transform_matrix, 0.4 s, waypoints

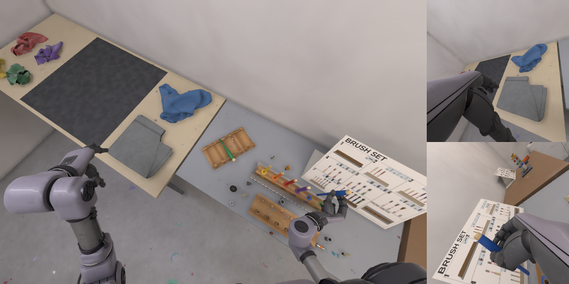R 168 -498 975, 77 -63 -9, -63 -74 -22, 13, tips 15 34 124, 22 63 125, 5 61 125, -11 38 58, -28 40 51. L 440 311 1122, 0 0 -100, -100 0 0, 96, tips 15 12 123, 26 -105 124, 5 -106 125, -16 -106 122, -40 -102 103. Base. Head -14 68. Camera 216 -13 1685, 37 -9 -93, -23 -97 0
right matrix: -0.075 -0.630 0.773 0.168 -0.227 -0.744 -0.628 -0.498 0.971 -0.223 -0.088 0.975; gripper: 0.013; thumb: 0.015 0.034 0.124; index: 0.022 0.063 0.125; middle: 0.005 0.061 0.125; ring: -0.011 0.038 0.058; little: -0.028 0.040 0.051
left matrix: 0.000 -1.000 0.000 0.440 -1.000 0.000 0.000 0.311 0.000 0.000 -1.000 1.122; gripper: 0.096; thumb: 0.015 0.012 0.123; index: 0.026 -0.105 0.124; middle: 0.005 -0.106 0.125; ring: -0.016 -0.106 0.122; little: -0.040 -0.102 0.103
base: 0.000 0.000 0.000
head: -0.236 1.182

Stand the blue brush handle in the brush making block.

right matrix: 0.004 -0.420 0.908 0.170 0.004 -0.908 -0.420 -0.462 1.000 0.006 -0.002 0.947; gripper: 0.000; thumb: 0.018 0.054 0.116; index: 0.021 0.051 0.121; middle: 0.005 0.052 0.121; ring: -0.012 0.038 0.058; little: -0.027 0.040 0.051
